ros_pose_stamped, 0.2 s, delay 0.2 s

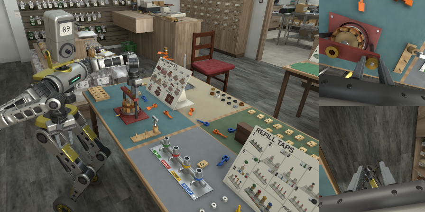R 326 -419 182, 0 0 -100, -62 -79 0, 38. L 442 120 185, 0 0 -100, 77 -63 0, 30. Base. Camera 960 -1083 817, -25 84 -48, 96 29 0
right_pose: {position: {x: 0.3261, y: -0.4188, z: 0.1823}, orientation: {x: 0.945, y: -0.327, z: 0.001, w: 0.002}}
right_gripper: {position: 0.0384}
left_pose: {position: {x: 0.4423, y: 0.1202, z: 0.1848}, orientation: {x: -0.904, y: -0.428, z: -0.001, w: 0.000}}
left_gripper: {position: 0.0303}
base: {forward: 0.0000, left: 0.0000, turn_left: 0.000}

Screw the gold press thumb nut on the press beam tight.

left_pose: {position: {x: 0.4413, y: 0.1199, z: 0.1848}, orientation: {x: -0.936, y: -0.352, z: -0.001, w: 0.000}}
left_gripper: {position: 0.0243}
